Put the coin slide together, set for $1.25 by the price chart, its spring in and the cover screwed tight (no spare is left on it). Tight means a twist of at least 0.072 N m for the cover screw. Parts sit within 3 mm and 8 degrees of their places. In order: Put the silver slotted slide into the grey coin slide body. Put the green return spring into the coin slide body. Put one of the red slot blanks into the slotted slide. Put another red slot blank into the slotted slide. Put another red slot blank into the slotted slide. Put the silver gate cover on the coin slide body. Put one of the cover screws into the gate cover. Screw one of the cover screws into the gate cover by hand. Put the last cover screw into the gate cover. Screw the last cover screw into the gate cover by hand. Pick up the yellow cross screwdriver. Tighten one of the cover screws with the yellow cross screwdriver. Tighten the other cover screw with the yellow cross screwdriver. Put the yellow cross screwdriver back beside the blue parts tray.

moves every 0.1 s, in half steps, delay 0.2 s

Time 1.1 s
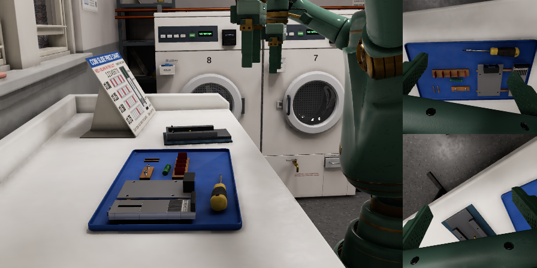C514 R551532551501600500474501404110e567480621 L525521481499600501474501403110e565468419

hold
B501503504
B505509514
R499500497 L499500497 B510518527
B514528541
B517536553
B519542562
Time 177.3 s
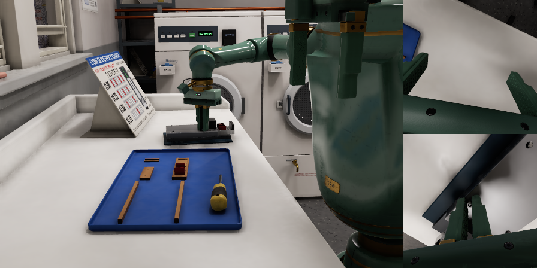C514 R498580571500600499417501555008e561518608 L535521384499600501526501403110e601469350

R502500501500602500500
R502500501500602500500
R502500501500602500500e506508499
R502500501500600500500
R502500501500600500500
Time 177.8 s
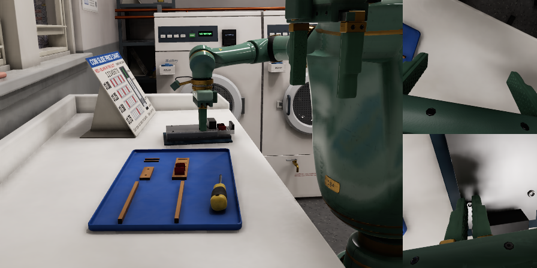C514 R499580571498600499493501600008e561519608 L535521384499600501526501403110e601469350

R502500501500602500500
R503500499500602500500e499508497
R503500499498602499500
R503500499498602499500
R503500499500602500500e499510497
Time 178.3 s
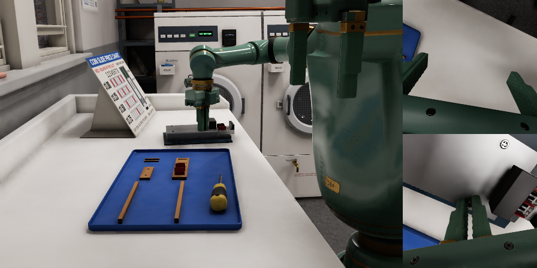C514 R499580571498600501575501566008e561521607 L535521384499600501526501403110e601469350

R502500501501600498500
R502500501498600499500
R502500501500602500500
R500500500500602500500e497508498
R500500500500600500500
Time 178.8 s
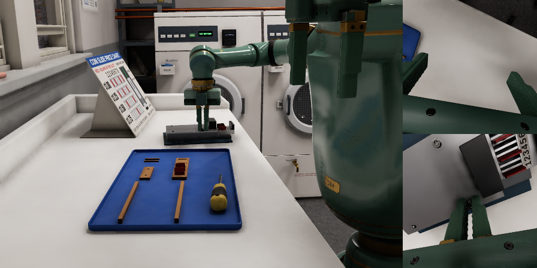C514 R499580571499600501598501481008e561522607 L535521384499600501526501403110e601469350

R500500500500602500500
R500498500500594500500e501512498
R500498500500560500500
R500498500500524500500
hold
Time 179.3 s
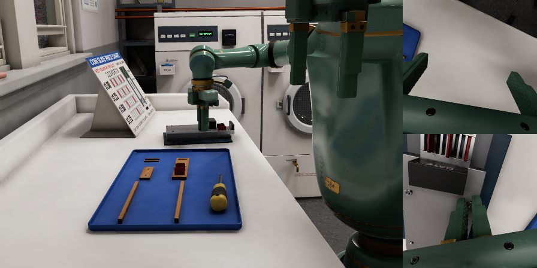C514 R498580570501600502546501411008e561524607 L535521384499600501526501403110e601469350

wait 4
R499498502
hold
hold
R497498501500500500506
hold
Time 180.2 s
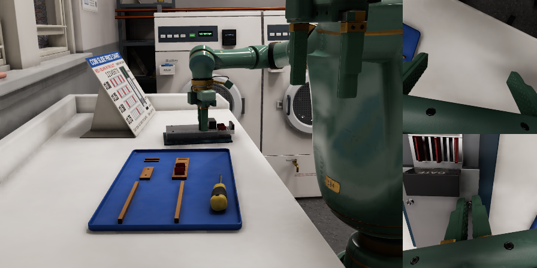C514 R498580571501600501537501407008e561525607 L535521384499600501526501403110e601469350

R500498500
hold
hold
hold
hold
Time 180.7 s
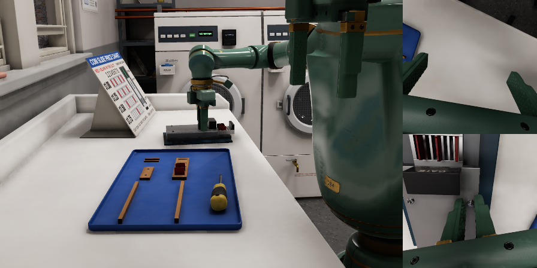C514 R498580571501600501537501407014e561525607 L535521384499600501526501403110e601469350

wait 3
R502500501
hold
hold
R501500498
R501500498500478500500
R500500500499436502500
R500498500499402502500
R500498500500392500500
R500500500500392500500e496492500
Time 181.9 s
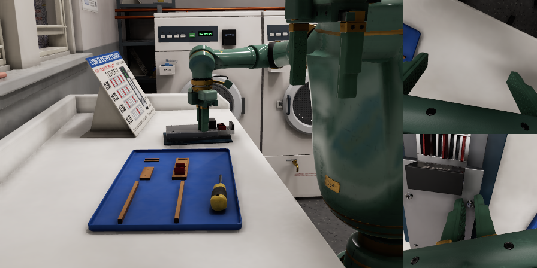C514 R498580571501600501555501416014e561524607 L535521384499600501526501403110e601469350

R500500500500392500500
R500498500500390500500
R502500501500390500500e498494499
R502500501500392500500
R500500500500392500500
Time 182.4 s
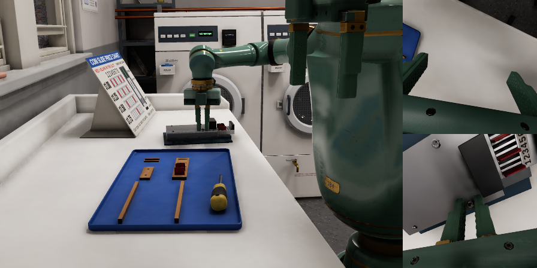C514 R499580571499600501600501499014e561521607 L535521384499600501526501403110e601469350

R501500498500392500500e500498500
R501500498499392502500
R502498501499390502500
R502498501500390500500
R500500500500392500500e498494499
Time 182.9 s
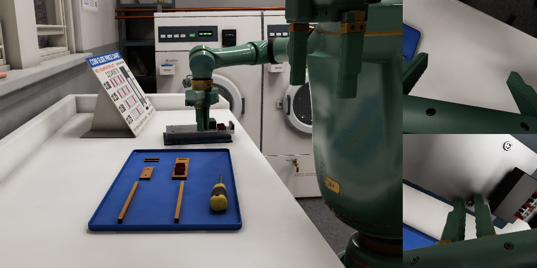C514 R499580571499600500557501582014e561520607 L535522384499600501526501403110e601469350

R500500500500392500500
R500500500500392500500
R502500501500392500500e501498498
R500500500500390500500
R500500500500390500500
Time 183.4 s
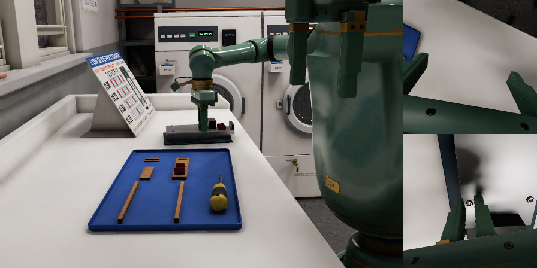C514 R499580571500600499463501593014e561518607 L535521384499600500526501403110e601469350

R500500500500392500500
R500498500500392500500e499498502
R501500498500390500500
R500500500500390500500
R502500501498392499500
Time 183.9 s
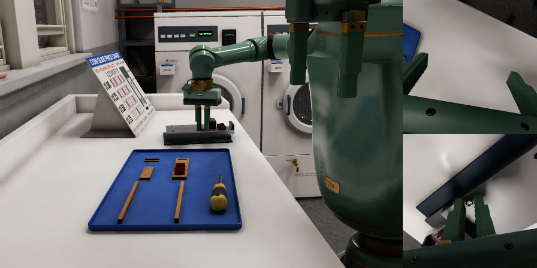C514 R498580572500600499405501530014e560517607 L535521384499600501526501403110e601469350

R500500500498392499500e499500502
R500498500500392500500
R500498500500392500500
R503500499500416500500
R503500499500456500500
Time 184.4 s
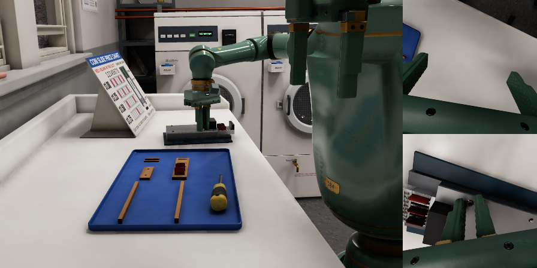C514 R498580571501600499429501430014e560517607 L535521384499600501526501403110e601469350

hold
hold
hold
R497498501500500500497
hold
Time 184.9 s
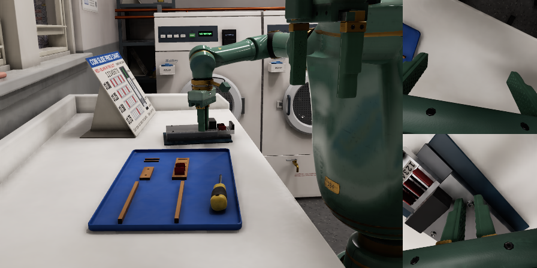C514 R498580571502600500460501408014e560516608 L535521384499600501526501403110e601469350

R498498499500500500497
hold
R500498500500500500497
hold
hold
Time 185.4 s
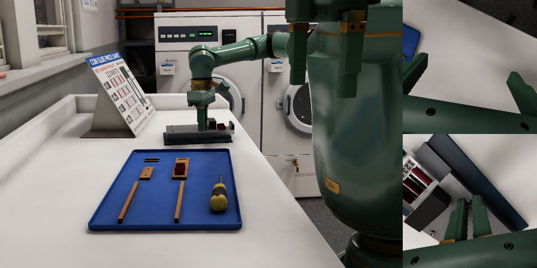C514 R498580571502600500461501408008e560516607 L535521384499600501526501403110e601469350

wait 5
R500498500500542500500
R500498500500582500500e502508501
R500498500502600501500
R500498500502602501500
R500498500500602500500
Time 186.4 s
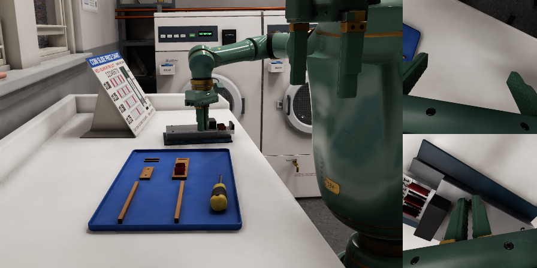C514 R498580571502600499430501429008e560516607 L535522384499600501526501403110e601469350

R498498499499602502500
R498498499499600502500e502508501
R498498499500600500500
R498498499500602500500
R498498499502602501500
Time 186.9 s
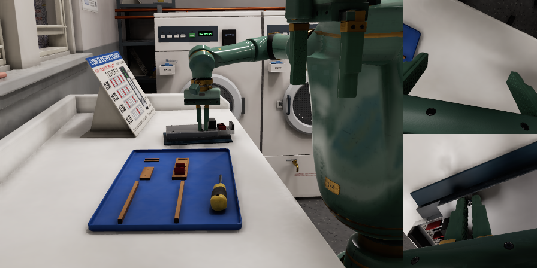C514 R498580572501600498401501512008e560517607 L535521384499600501526501403110e601469350

R498498499501602503500e503508499 Le500498500
R497498498501602503500
R497498498499600502500
R496498500500600500500
R496498500502602501500e500508500 Le500498500
